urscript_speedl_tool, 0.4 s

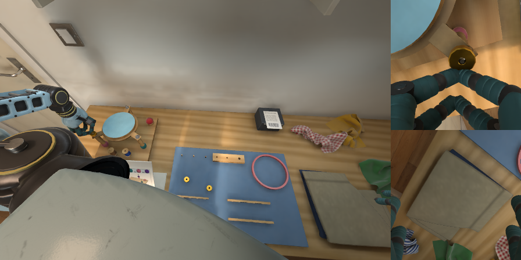R 543 429 6, 0 100 0, -52 0 85, 112, tips 19 -66 131, 19 66 131, -19 66 131, -19 -66 131. L -494 572 365, -9 100 3, -36 0 -93, 0, tips 18 6 128, 19 -2 125, -19 -4 130, -19 3 130. Base. Head 29 57. Camera 712, 0 84 54, 100 0 0

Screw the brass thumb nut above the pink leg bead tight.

speedl(in_tool([0.000, -0.001, 0.000, 0.00, 0.00, 0.00]), a=5) # right
rq_move(0) # right
set_thumb([0.000, 0.000, 0.000]) # right
set_index([0.000, 0.000, 0.000]) # right
set_middle([0.000, 0.000, 0.000]) # right
set_ring([0.000, 0.000, 0.000]) # right
speedl(in_tool([0.001, -0.001, 0.001, 0.00, 0.00, 0.05]), a=5) # left
rq_move(254) # left
set_thumb([-0.001, -0.015, 0.000]) # left
set_index([0.000, -0.001, 0.000]) # left
set_middle([0.000, 0.000, 0.000]) # left
set_ring([0.000, 0.000, 0.000]) # left
set_base([0.000, 0.000, 0.000])
set_head([0.00, 0.00])
